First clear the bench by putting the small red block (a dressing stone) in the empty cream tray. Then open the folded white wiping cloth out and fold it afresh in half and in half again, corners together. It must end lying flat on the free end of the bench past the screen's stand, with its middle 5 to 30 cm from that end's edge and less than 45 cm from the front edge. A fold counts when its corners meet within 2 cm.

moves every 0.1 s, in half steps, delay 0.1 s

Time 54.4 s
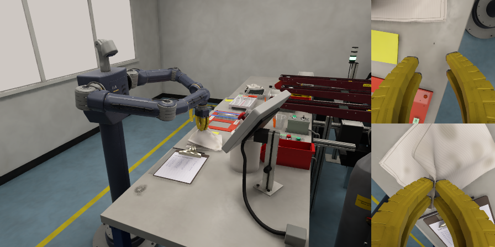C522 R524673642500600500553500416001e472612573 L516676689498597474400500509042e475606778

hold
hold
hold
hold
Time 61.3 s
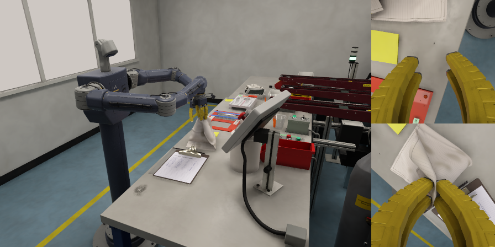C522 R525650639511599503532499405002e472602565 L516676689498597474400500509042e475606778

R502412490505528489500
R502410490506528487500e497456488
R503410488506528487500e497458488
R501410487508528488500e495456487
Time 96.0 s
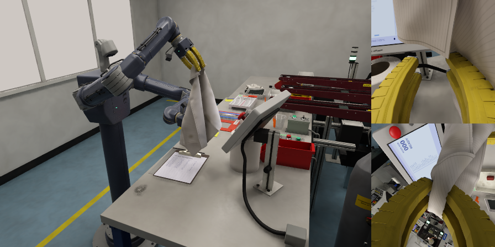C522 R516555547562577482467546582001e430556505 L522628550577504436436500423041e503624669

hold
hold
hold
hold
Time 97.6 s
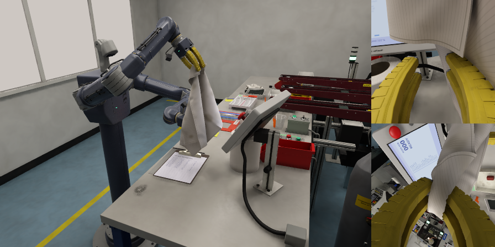C522 R516555547562577482467546582001e430556505 L522628550577504436436500423041e503624669

hold
hold
hold
hold
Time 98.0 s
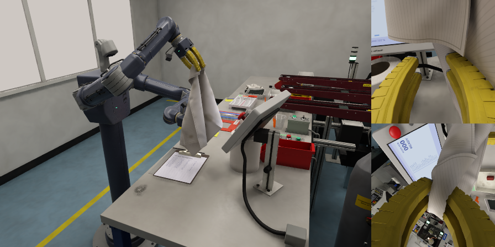C522 R516555547562577482467546582001e430556505 L522628550577504436436500423041e503624669

hold
hold
hold
hold
hold
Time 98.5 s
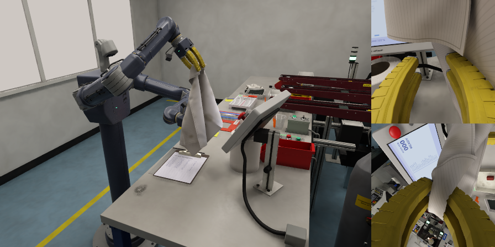C522 R516555547562577482467546582002e430556505 L522628550577504436436500423041e503624669

hold
hold
hold
hold
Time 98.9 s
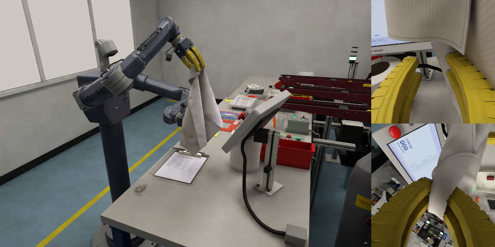C522 R516555547562577482467546582002e430556505 L522628550577504436436500423041e503624669

hold
hold
hold
hold
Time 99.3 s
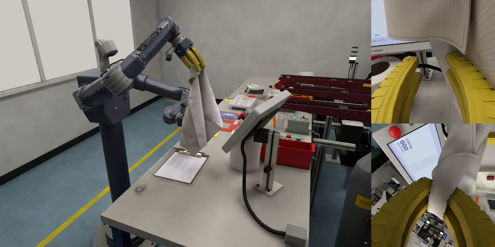C522 R516555547562577482467546582001e430556505 L522628550577504436436500423041e503624669

hold
hold
L487496505
L472490509500500500503
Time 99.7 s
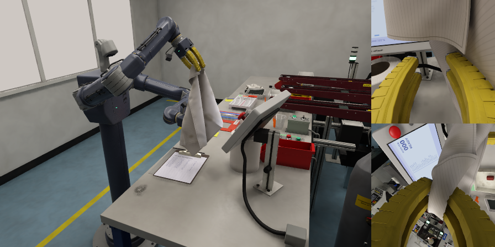C522 R516555547562577482467546582002e430556505 L522628550577504436436500423041e503624669

L470482508
L480478506e502492496
L490470502e503482497
L497466501e503480497
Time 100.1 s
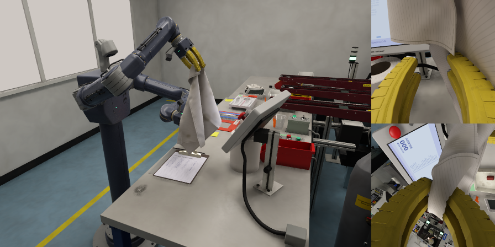C522 R516555547562577482467546582001e430556505 L517625551577504436436500423046e503625669

L500476500
hold
hold
hold
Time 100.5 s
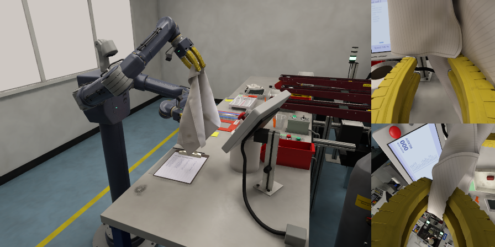C522 R516555547562577482467546582001e430556505 L517620552577504436436500423046e504622669

hold
L504520506500500500504
L510536511500500500513
L520536509
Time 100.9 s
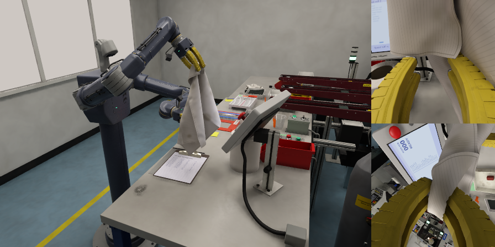C522 R516555547562577482467546582001e430556505 L517621552577504436436500423046e504623669

L528524502500500500525e504498511
L532512493e505486504
L534502489e504484500
L521498492e503490499
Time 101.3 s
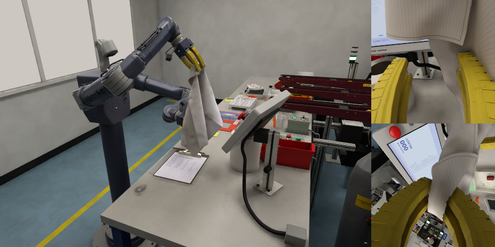C522 R516555547562577482467546582002e430556505 L523627552577504437437500423073e504624672

Le502496501
hold
hold
hold
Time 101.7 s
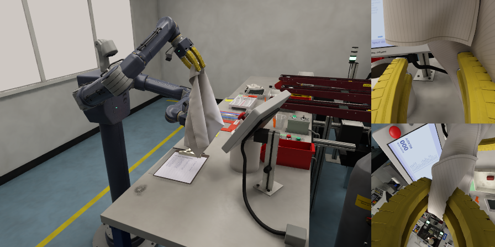C522 R516555547562577482467546582001e430556505 L525627551577504436436500423073e504623672

hold
hold
hold
hold
hold
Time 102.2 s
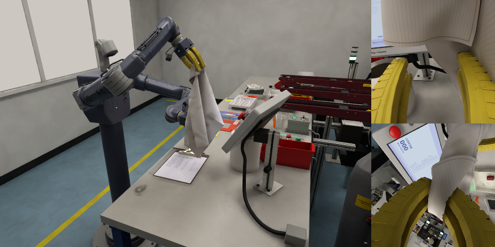C522 R516555547562577482467546582002e430556505 L525627551577504436436500423073e504623672

hold
hold
hold
hold
hold
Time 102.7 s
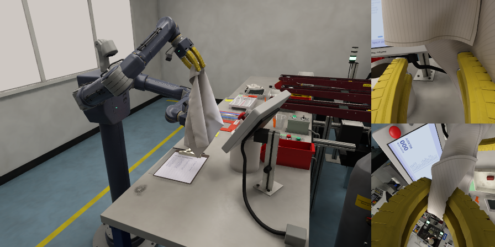C522 R516555547562577482467546582002e430556505 L525627551577504436436500423073e504623672

hold
hold
hold
hold
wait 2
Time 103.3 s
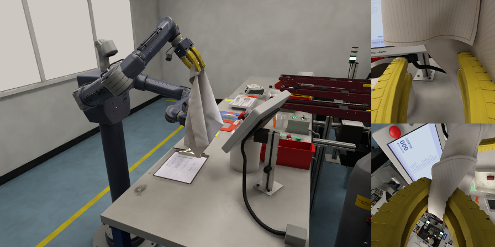C522 R516555547562577482467546582002e430556505 L525627551577504436436500423073e504623672

hold
hold
hold
hold
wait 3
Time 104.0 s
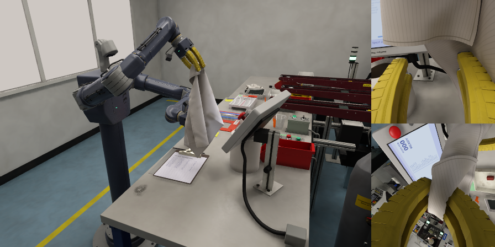C522 R516555547562577482467546582002e430556505 L525627551577504436436500423073e504623672

hold
hold
hold
hold
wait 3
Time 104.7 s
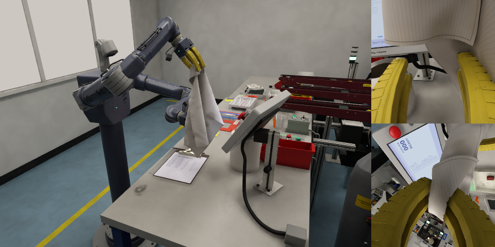C522 R516555547562577482467546582002e430556505 L525627551577504436436500423073e504623672

hold
hold
hold
L508502517
L515504535
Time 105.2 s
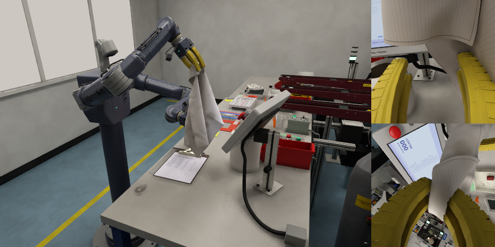C522 R516555547562577482467546582002e430556505 L525627552577504436436500423073e504623672

L520506544e510496546
L520506544e510492546
L519504541e508494545
L517504541e506498545
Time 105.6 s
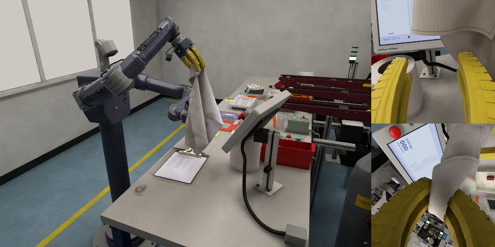C522 R516555547562577482467546582002e430556505 L529628561577504436436500423073e506622680

L518504539e505498542
L516504533e504496535
L509504519
hold
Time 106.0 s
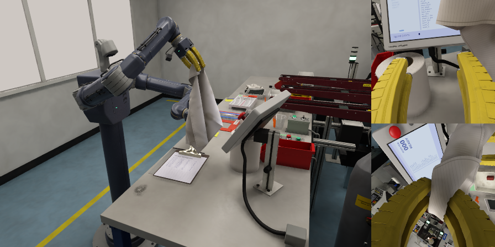C522 R516555547562577482467546582002e430556505 L533629569577504437436500423073e507622689

hold
hold
hold
hold
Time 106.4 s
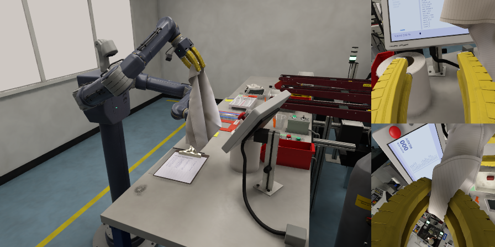C522 R516555547562577482467546582002e430556505 L533629569577504436436500423073e507622690

hold
hold
hold
hold
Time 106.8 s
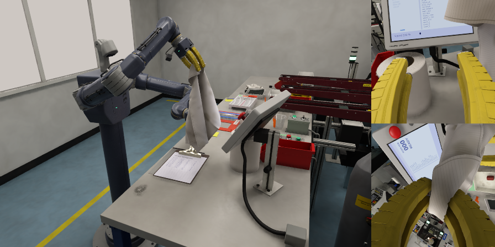C522 R516555547562577482467546582002e430556505 L533629569577504436436500423073e507622690

hold
hold
hold
hold
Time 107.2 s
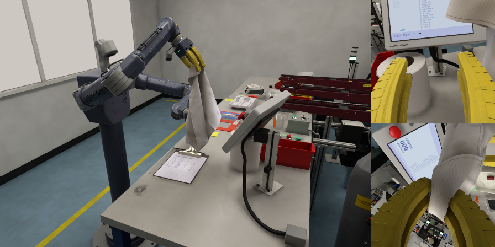C522 R516555547562577482467546582002e430556505 L533629569577504436436500423073e507622690

hold
hold
hold
hold
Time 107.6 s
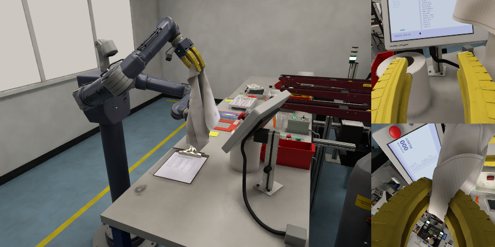C522 R516555547562577482467546582002e430556505 L533629569577504436436500423073e507622690

hold
hold
hold
hold
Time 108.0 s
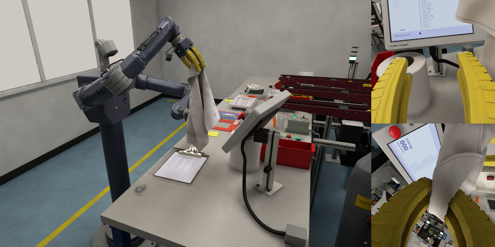C522 R516555547562577482467546582002e430556505 L533629569577504436436500423073e507622690

hold
hold
hold
hold
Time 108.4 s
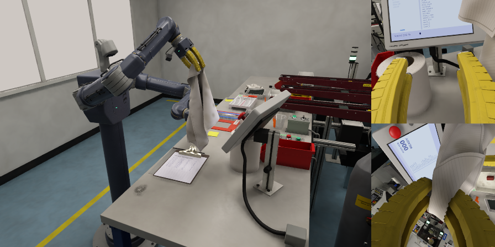C522 R516555547562577482467546582002e430556505 L533629569577504436436500423073e507622690

hold
hold
hold
hold
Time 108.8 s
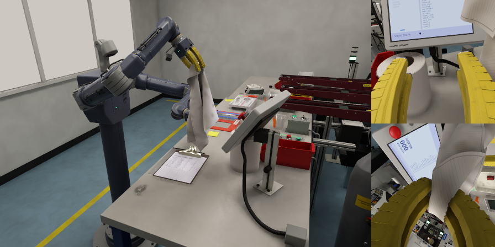C522 R516555547562577482467546582002e430556505 L533629569577504436436500423073e507622690

hold
hold
hold
hold
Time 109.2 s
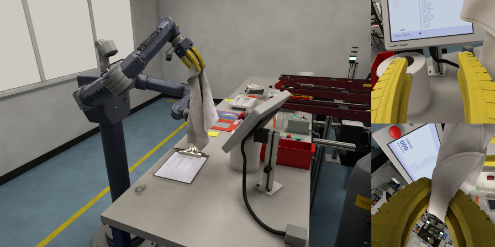C522 R516555547562577482467546582002e430556505 L533629569577504436436500423073e507622690

hold
hold
hold
hold
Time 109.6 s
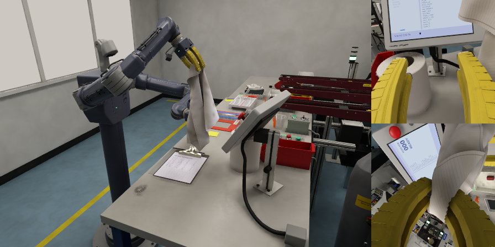C522 R516555547562577482467546582002e430556505 L533629569577504436436500423073e507622690

hold
hold
L515498487
L527498475500500500503
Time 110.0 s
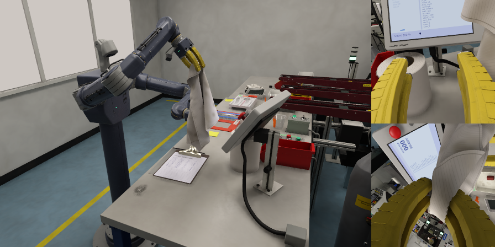C522 R516555547562577482467546582002e430556505 L533629568577504436436500423073e507622690

L525496470e501486474
L517496473e501488474
L501496474e498494475
L488498477e496502476
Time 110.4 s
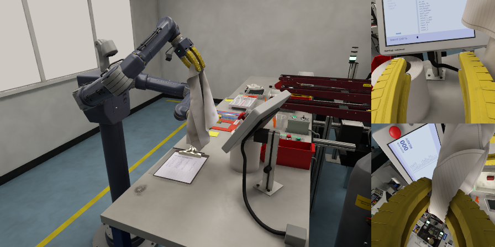C522 R516555547562577482467546582001e430556505 L538628562577504437436500423077e507619685

L484498477e496504476
L482500477e496506476
L481500478e494504475
L481498478e494504475
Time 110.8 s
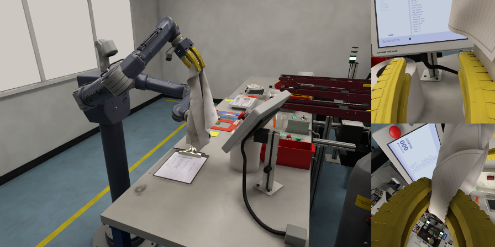C522 R516555547562577482467546582001e430556505 L534628557577504436436500423077e507620680

L479498478e494504475
L481498478e494504475
L483498479e495504478
L486498483e496504480
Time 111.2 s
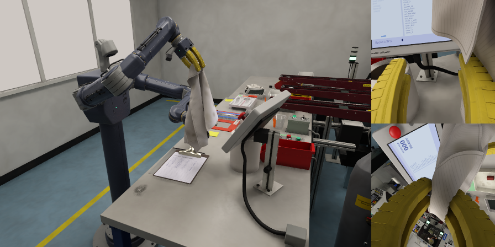C522 R516555547562577482467546582001e430556505 L530627553577504436436500423077e505621674

L492500490e497502488
L497500497
hold
hold
